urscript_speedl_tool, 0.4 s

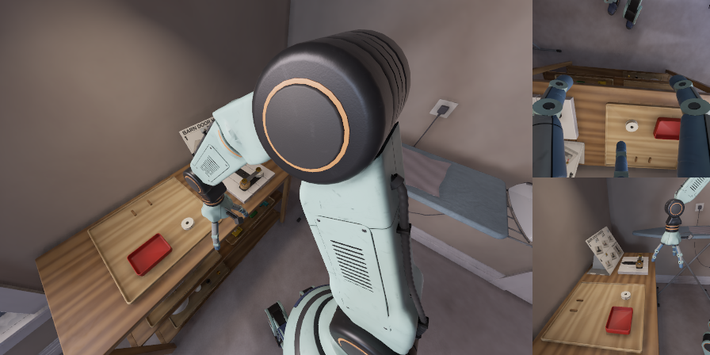R -149 571 289, 0 100 0, -91 0 -42, 142, tips 0 -82 147, 71 41 147, -71 41 147. Base. Camera 790, 0 75 66, 100 0 0

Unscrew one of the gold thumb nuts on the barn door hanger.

speedl(in_tool([0.000, 0.000, 0.000, 0.00, 0.00, 0.00]), a=5)
rq_move(0)
set_thumb([0.000, 0.000, 0.000])
set_index([0.000, 0.000, 0.000])
set_middle([0.000, 0.000, 0.000])
set_base([0.025, 0.013, 0.000])
